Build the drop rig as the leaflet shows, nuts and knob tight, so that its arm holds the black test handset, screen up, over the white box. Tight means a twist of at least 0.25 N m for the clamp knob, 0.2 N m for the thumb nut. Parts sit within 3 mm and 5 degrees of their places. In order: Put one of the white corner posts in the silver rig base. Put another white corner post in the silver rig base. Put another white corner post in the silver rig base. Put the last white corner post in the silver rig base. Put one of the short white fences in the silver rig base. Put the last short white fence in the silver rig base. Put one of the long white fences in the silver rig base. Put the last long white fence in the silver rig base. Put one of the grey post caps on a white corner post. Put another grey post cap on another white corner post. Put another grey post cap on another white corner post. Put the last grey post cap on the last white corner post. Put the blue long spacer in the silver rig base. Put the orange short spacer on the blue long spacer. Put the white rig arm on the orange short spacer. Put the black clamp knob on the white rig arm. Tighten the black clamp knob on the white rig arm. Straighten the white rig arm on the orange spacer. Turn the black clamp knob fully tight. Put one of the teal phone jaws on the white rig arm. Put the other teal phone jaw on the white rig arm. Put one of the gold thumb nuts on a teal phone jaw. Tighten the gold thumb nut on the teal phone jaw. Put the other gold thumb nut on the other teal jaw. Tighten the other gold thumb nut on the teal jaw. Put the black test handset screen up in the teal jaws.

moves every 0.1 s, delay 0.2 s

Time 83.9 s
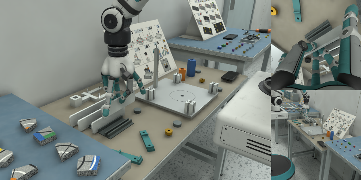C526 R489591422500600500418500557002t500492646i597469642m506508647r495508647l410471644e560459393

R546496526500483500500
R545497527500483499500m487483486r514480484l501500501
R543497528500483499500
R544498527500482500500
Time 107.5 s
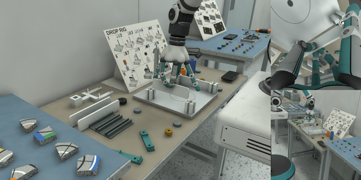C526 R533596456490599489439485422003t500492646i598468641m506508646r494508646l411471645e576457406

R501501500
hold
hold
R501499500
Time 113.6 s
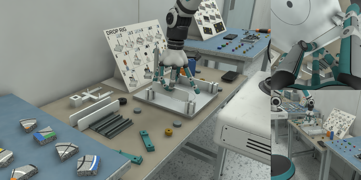C526 R533598455493599492439489422002t500492646i598468641m506508646r494508646l411471645e575458407

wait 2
R501500500
R501501500
R501502500
R501502500
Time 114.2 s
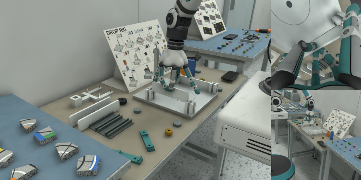C526 R533599455493599492439489422002t500492646i598468641m506508646r494508646l411471645e574458407

R501502500
R501502500
R502502500
R502502500
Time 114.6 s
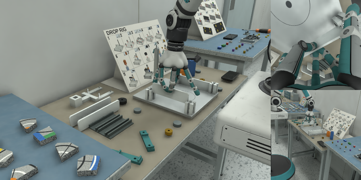C526 R533600455493599492439489422002t500492646i598468641m506508646r494508646l411471645e574458408

hold
R501500500
hold
hold
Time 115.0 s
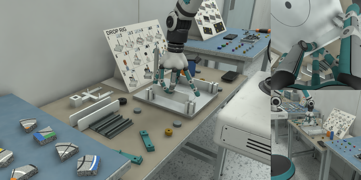C526 R533601455493599492439489422002t500492646i598468641m506508646r494508646l411471645e573459409

hold
R501501499
R500503499
R501505500
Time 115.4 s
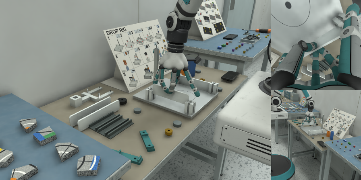C526 R533601455493599492439489422002t500492646i598468641m506508646r494508646l411471645e573459409

R501507500
R501507500
R501507500
R501507500
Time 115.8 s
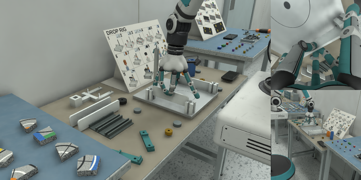C526 R533604455493599492439489422002t500492646i598468641m506508646r494508646l411471645e572460410

R500506499
R500504500501500500500
R501503500
R502503499
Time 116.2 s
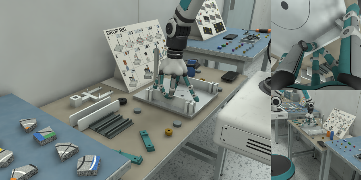C526 R533607455493599492439489422002t500492646i598468641m506508646r494508646l411471645e571461413

hold
hold
hold
R501500500t501518488i501499499m491486490r508486490
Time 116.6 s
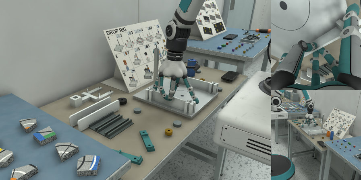C526 R533608455493600493439490422002t500492646i598468641m505508646r494508646l411471645e570462413

Rt500506496i501500500m497495497r503495497
Rt500499500m500501500r500501500
hold
Rm500501500r500501500
Rt500500499i499500501m500500499r500500499
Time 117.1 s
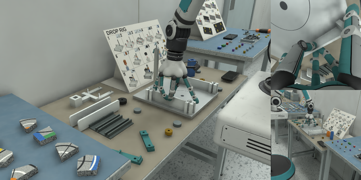C526 R533608455493600493439490422005t500490646i598469642m506508646r493508646l411471645e570462413

Rt500497499i500500501m501502499r499502499
Rt500492500i504498497m504505500r497505500l492497496
Rt500487500i508497494m506508500r495508500l487496492
Rt500490501i509497493m505507501r495507501l487496492
Rt500495501i506498495l487496491
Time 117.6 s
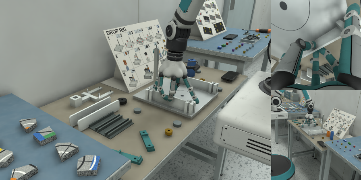C526 R533609455493600493439490422011t500487645i599468641m508511646r492511646l410471645e570462413

Ri504499497l490497493
Ri504499497r499501500l493498495
Rl494498496
Ri504499497l495499496
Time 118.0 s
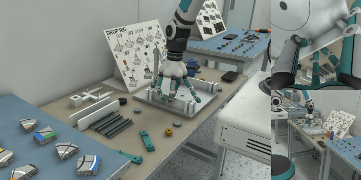C526 R533609455493600493439490422028t500477647i604466637m513518646r487518647l394465635e570462413

Ri504499497
Ri504499496
R501498499t500499500i504498496m501501500r499501500
R501495500
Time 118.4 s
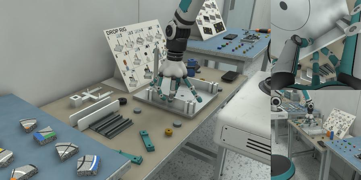C526 R533609455493600493439490422029t500477647i610465632m513518647r487518647l388464630e570462413

R501490500
R501481500
R500474500
R498474498500503500500
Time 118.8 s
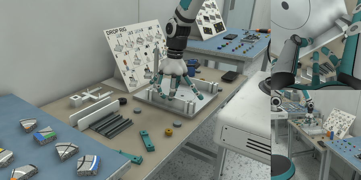C526 R533604455493600493439490422031t500476647i612463630m513519647r486519647l387464629e572460410

R495478495500506499500
R491485492500510499500
R487492490501514498500
R485497488501517498500
